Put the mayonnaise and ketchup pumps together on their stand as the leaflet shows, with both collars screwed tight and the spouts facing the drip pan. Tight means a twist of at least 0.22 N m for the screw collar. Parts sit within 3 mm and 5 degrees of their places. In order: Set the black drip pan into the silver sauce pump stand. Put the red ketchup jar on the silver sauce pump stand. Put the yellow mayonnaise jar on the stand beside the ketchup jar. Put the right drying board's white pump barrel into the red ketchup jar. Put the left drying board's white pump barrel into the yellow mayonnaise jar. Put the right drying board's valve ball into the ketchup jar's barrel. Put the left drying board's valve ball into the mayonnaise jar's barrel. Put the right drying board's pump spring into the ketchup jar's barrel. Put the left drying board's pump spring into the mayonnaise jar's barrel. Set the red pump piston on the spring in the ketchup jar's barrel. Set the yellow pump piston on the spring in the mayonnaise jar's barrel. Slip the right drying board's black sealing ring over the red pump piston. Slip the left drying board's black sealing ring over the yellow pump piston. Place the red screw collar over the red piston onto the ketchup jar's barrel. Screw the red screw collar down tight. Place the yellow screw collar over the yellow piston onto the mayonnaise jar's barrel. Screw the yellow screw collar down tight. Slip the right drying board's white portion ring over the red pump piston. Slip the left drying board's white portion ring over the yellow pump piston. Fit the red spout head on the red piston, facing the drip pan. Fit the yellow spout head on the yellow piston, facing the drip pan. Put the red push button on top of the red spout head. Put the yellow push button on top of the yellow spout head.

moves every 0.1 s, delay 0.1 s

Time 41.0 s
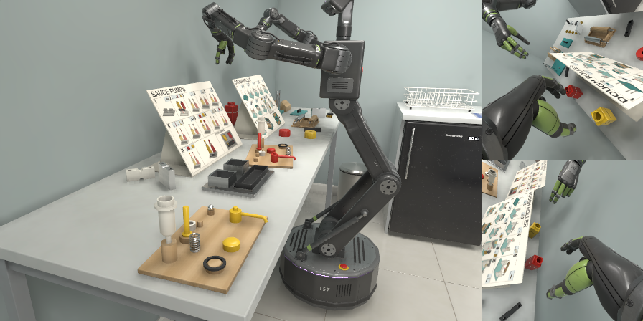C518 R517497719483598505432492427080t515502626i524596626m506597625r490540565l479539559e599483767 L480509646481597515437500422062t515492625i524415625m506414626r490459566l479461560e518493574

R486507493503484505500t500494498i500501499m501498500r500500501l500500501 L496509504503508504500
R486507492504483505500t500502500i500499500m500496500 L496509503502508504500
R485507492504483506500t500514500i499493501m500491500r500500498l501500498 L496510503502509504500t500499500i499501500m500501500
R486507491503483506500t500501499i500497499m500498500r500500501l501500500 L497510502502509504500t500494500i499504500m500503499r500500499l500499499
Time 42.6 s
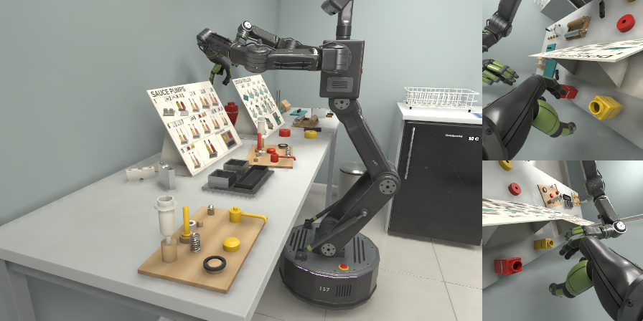C518 R491515708456589493519502402054t515514625i524584625m506582625r490540565l478539559e573494753 L474534650476593527421497439060t515491625i524416625m506416626r490460566l479461560e517505577

R495529498t500496500i500501500m500503501r500500501l500500501 L502517500
R498531498t500495500m500502500 L501517501
R499532498e502514502 L501518501
R500533498 L501518501
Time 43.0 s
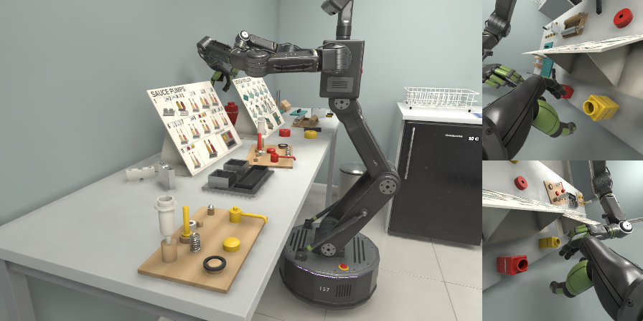C518 R489528707455589493519502402059t515510624i524584625m506584625r490540566l478539560e573501753 L474542651475593527421497439060t515491625i524416625m506416626r490460566l479461560e517510576

R500533498 L502518500
R500533498 L502516499
R501533499 L501516499e501505500
R501532499 L501514500
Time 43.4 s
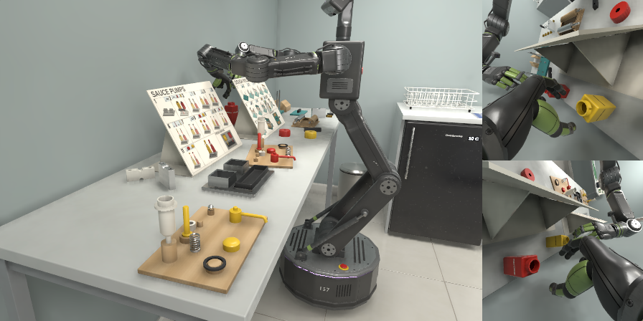C518 R489543706455589493519502402060t515509624i524585625m506585625r490540566l478539560e573508754 L474550651476593527421497439060t515491625i524416625m506416626r490460566l479461560e517514575

R501529499 L501511501
R501523499 L501509501
R501513500 L501504500
R501505500
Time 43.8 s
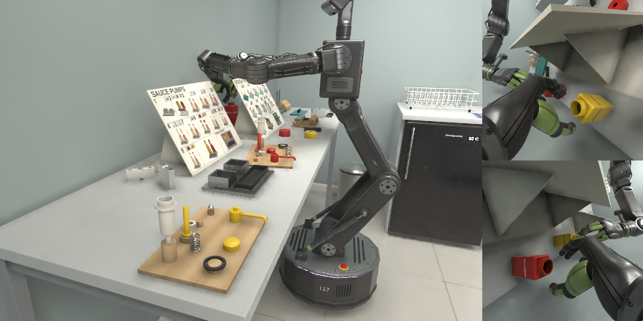C518 R489553706455589493519502402060t515509624i524585625m506585625r490540566l478539560e574513754 L474554651476593527421497439060t515491625i524416625m506416626r490460566l479461560e518515576

L501499499
hold
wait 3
L502499501
hold
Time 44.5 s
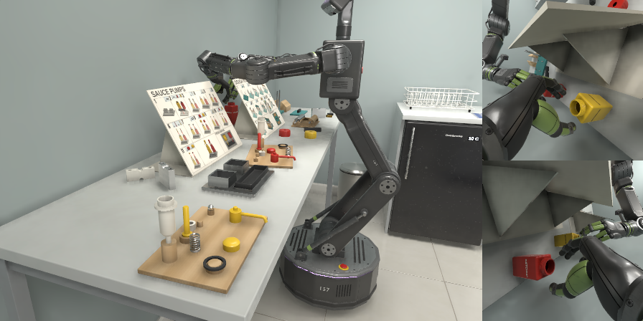C518 R488554706455589493519502402060t515509624i524585625m506585625r490540566l478539560e574513754 L474554651475593527421497439060t515491625i524416625m506416626r490460566l479461560e518515576

L502499501
hold
hold
R501503499 L501502500
R501507498 L501506500
